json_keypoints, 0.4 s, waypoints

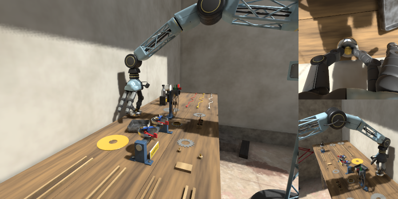R 767 -536 67, 0 0 -100, 73 68 0, 21, tips 0 -24 175, 30 115 165, 0 20 177, -30 114 166. Camera 897 352 303, -23 -95 -21, -97 24 -3
{"arm": {"points": [767.2, -536.1, 186.8, 752.4, -549.5, 66.8, 782.1, -521.7, 66.9], "thumb": [0.0, -23.9, 175.3], "index": [30.3, 115.3, 164.7], "middle": [0.0, 20.2, 176.9], "ring": [-30.3, 114.4, 165.6]}}

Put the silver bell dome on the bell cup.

{"arm": {"points": [762.7, -507.7, 258.5, 754.4, -516.8, 138.4, 769.6, -496.8, 138.5], "thumb": [0.0, -12.6, 171.3], "index": [30.3, 110.3, 168.3], "middle": [0.0, 3.2, 170.9], "ring": [-30.3, 110.2, 167.7]}}
